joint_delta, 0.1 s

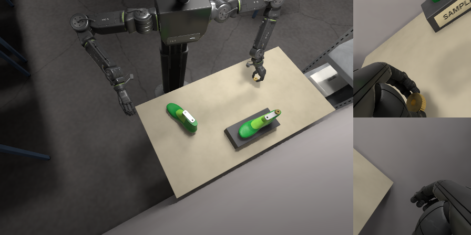R joints 93 102 -112 128 42 -24 42, 442 -363 232, 33 7 -94, 92 19 34, 73, tips 12 -4 105, 17 81 106, 3 82 105, -11 82 102, -23 82 89. L joints 21 101 -78 116 4 -34 117, 312 515 66, 0 0 -100, -83 -55 0, 24, tips 12 -21 104, 20 -57 106, 5 -58 105, -8 -35 48, -18 -34 44. Torso joints 843. Base. Camera 875 -235 1099, -35 11 -93, 22 97 3

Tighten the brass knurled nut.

R500496499495501501500499t500500500i500500500m500500501r500500500l500500500 L499498504499506499494485t501491498i499505499m500505498r500500500l500500500 B506499498
